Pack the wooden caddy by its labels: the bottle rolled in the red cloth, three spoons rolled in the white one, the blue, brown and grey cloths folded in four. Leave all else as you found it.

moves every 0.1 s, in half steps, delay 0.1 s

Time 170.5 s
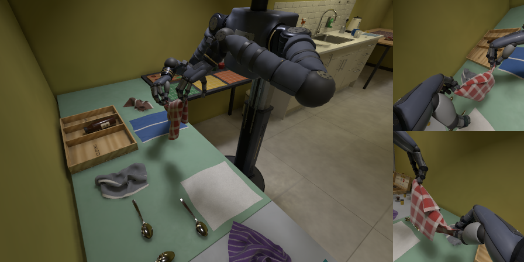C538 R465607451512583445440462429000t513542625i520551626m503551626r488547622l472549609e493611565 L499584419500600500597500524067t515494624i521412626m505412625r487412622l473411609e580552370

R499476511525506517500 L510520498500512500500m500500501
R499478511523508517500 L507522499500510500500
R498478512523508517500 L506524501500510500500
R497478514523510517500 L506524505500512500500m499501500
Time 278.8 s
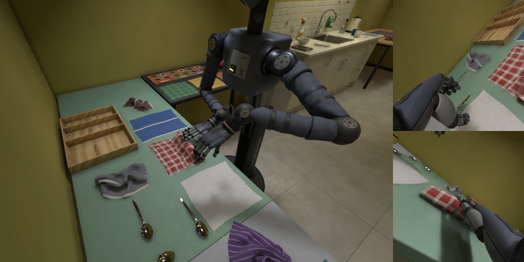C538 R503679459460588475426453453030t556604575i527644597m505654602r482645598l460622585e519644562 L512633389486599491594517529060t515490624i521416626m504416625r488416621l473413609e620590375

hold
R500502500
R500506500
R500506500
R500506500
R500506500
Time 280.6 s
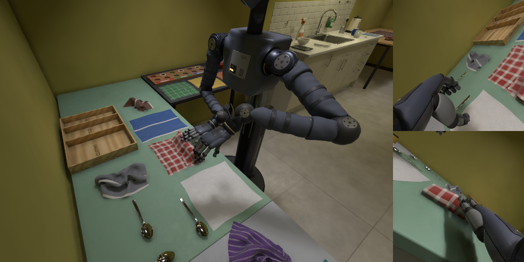C538 R503682459460588474426452453031t556604575i527645595m505654602r483646596l460622585e519644562 L513633389486599491594517529060t515490624i521416626m504416625r488416621l473413609e620590375

R478504486
R474506484i500498503
R473506483i500497505
R473504483l500499501
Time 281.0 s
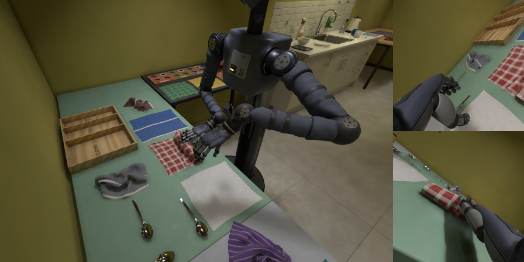C538 R498682456459588474426452453030t556604575i526644597m505654602r482644598l460624583e517644559 L513633389486599491594517529060t515490624i521416626m504416625r488416621l473413609e620590375

R475504483
R474506484i500498503r500501499l501498503
R473506483l501498504
R473506483i501498502
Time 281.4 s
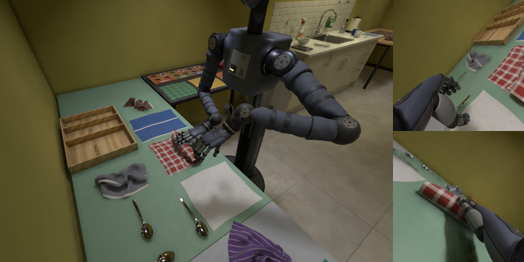C538 R492682452459588474426452453030t556604574i526644597m505654602r482644598l460624584e515644556 L513633389486599491594517529060t515490624i521416626m504416625r488416621l473413609e620590375

R473508483i501499501r500501499l500498503
R472508485504500497500i501499500
R472508485t499499502i500500499
R473508483i500500498l500499501
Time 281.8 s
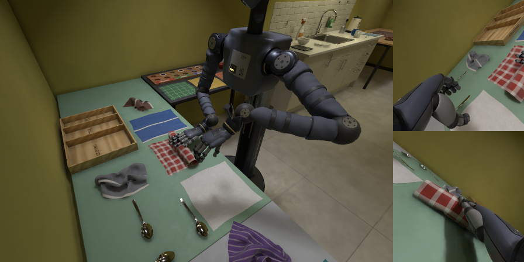C538 R486682449460588474426452453027t556605573i527641600m505654602r482645597l460622586e512644553 L513633390486598491594517529060t515490624i521416626m504416625r488416621l473413609e620590375

R473508483t499498503i500501497
R473508483i500502495l501499500
R472510485t499498504i500503496l501499500
R472510485t502497504i500503496l500499500
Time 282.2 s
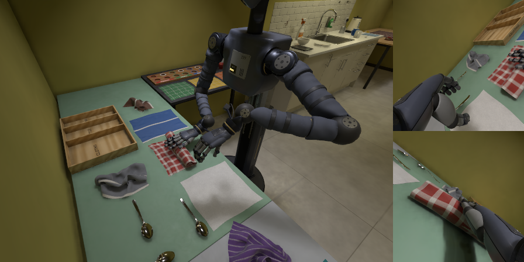C538 R482681445460588474426452453027t554605573i527642599m505654602r482645597l461620589e510644550 L513633390486598491594517529060t515490624i521416626m504416625r488416621l473413609e620590375

R472508485i500502499l499503494
R472508485t501497504
R472508485t502498504l499503495
R473508486t502498503i500501499l500501500
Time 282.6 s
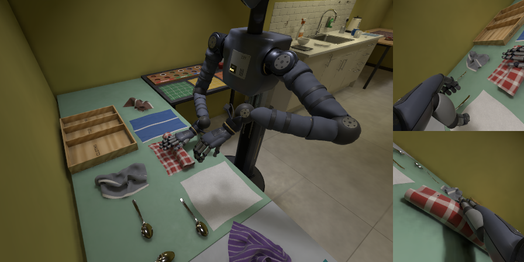C538 R476681442461588474426453453030t554604574i527644597m505654602r482645597l460622585e508643546 L513633390486599491594517529060t515490624i521416626m504416625r488416621l473413609e620590375

R473508486l500501501
R472510485t500499503l500500501
R472508485503500499500
R472508485l500500499
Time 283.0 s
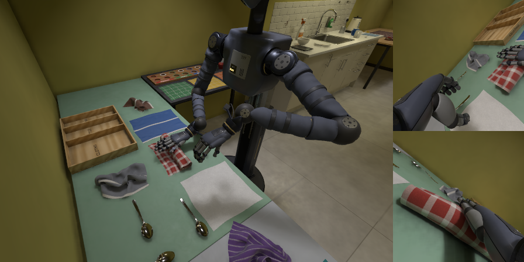C538 R470681437461588474425453452032t557602577i527645595m505654602r482645597l460623585e505642543 L513633389486598491594517529060t515490624i521416626m504416625r488416621l473413609e620590375

R472508485t495501501l500500499
R472508485
R474508484t501499500
R484508492t504499499l500500501
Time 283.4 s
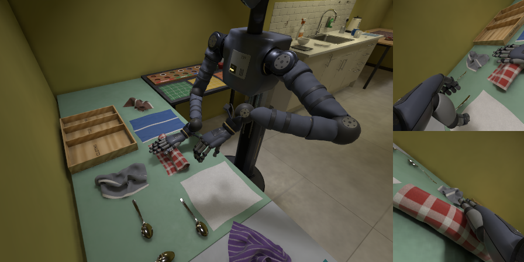C538 R464680434462589474425454452031t551603578i527645595m505654602r482645597l460623584e503641539 L513633390486598491594517529060t515490624i521416626m504416625r488416621l473413609e619590375

hold
Rt504500499
Rt503500498
Rt502501497l500500499
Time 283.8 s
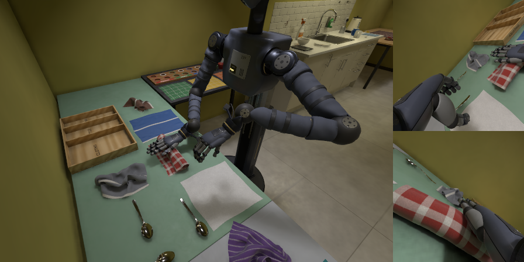C538 R463680434462589474425454452032t557603576i527645595m505654602r482645597l460623585e503641539 L513633390486598491594517529060t515490624i521416626m504416625r488416621l473413609e620590375

R499508502t502501497
Rt500501498l500500499
Rt500500499
Rt499500500
